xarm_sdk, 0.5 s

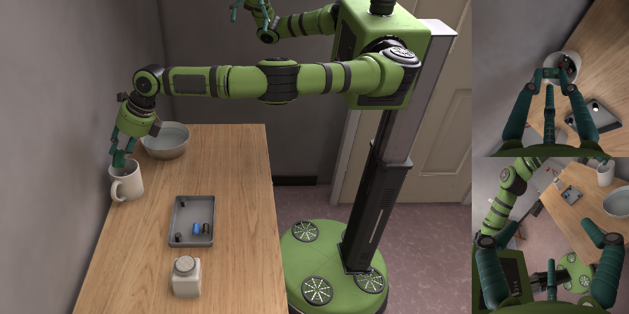R 393 -48 376, 12 88 -45, 98 -19 -11, 102. L 739 269 144, 47 4 -88, -45 -85 -27, 30. Camera 447 985 715, 0 -77 -63, -100 1 0
right.set_servo_cartesian([392.7, -48.2, 375.7, -166.8, -62.3, 67.3])
right.set_gripper_position(850)
left.set_servo_cartesian([738.9, 268.8, 143.9, -162.8, -22.4, -34.5])
left.set_gripper_position(254)

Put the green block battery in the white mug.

right.set_servo_cartesian([392.8, -47.9, 375.6, -166.8, -62.3, 67.3])
left.set_servo_cartesian([742.2, 268.2, 110.1, -162.8, -22.4, -34.6])
left.set_gripper_position(175)
